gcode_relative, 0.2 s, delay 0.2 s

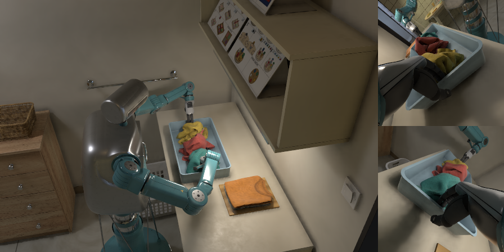R 453 21 64, 0 0 -100, 1 100 0, 36, tips 15 21 124, 21 72 125, 4 72 125. L 458 501 63, 0 0 -100, 1 100 0, 36, tips 15 -21 125, 21 -72 125, 4 -73 125. Base. Camera 167 -1284 1378, 13 79 -60, 98 -18 -3

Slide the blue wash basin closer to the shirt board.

T1 G91 G1 X-0.4 Y-0.3 Z-1.6
T2 G91 G1 X0.1 Y-0.5 Z-1.5
